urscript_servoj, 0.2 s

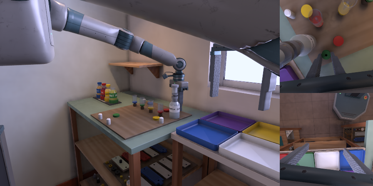R joints 54 51 -47 115 -105 111 -128, 541 -326 251, 0 0 -100, 0 100 0, 128. L joints 77 16 -109 46 96 -64 26, 760 197 40, 0 0 -100, 9 100 0, 33. Torso joints 837. Base. Camera 133 -619 374, 41 88 -23, 90 -43 -3
servoj([0.9431, 0.8897, -0.8164, 1.9990, -1.8368, 1.9320, -2.2288]) # right
rq_move(0) # right
servoj([1.3363, 0.2760, -1.9094, 0.8035, 1.6842, -1.1231, 0.4544]) # left
rq_move(190) # left
set_torso([0.837])
set_base([0.000, 0.000, 0.0000])

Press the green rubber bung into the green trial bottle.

servoj([0.9416, 0.8903, -0.8166, 2.0001, -1.8379, 1.9306, -2.2287]) # right
servoj([1.4189, 0.3316, -1.9109, 0.9400, 1.6833, -1.1690, 0.5241]) # left
rq_move(200) # left
set_torso([0.838])
set_base([0.000, 0.000, -0.0003])
